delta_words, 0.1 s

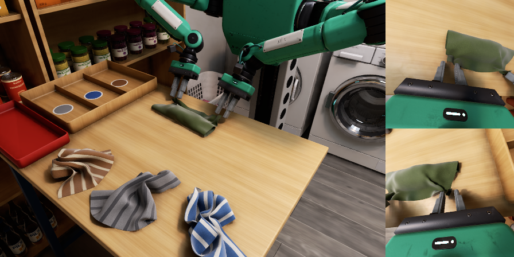R -66 520 952, -33 78 -54, -79 9 60, 24. L 96 518 817, -48 79 -39, -75 -12 65, 24. Base. Camera 551, 0 58 81, 100 1 0

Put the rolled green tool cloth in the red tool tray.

R right 1 up 15 away 3 tipaway 4 cw 1 tipright 4 L right 7 up 13 away 1 tipaway 3 cw 1 tipright 3
